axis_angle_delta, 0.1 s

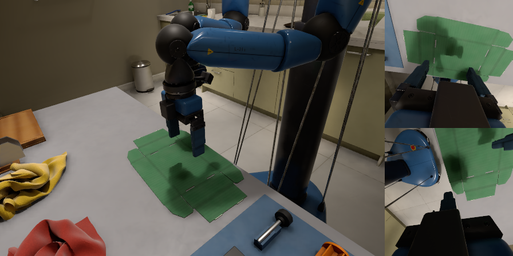R 370 -96 902, 0 0 -100, 100 -7 0, 0. L 480 38 901, 0 2 -100, 0 -100 -2, 94. Base. Camera 721 437 1229, -47 -71 -53, -81 58 -6

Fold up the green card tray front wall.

right position: 0.0 0.0 -2.1; gripper: 0.0
left position: 0.0 0.0 -2.0
base: 0.0 0.0 0.0
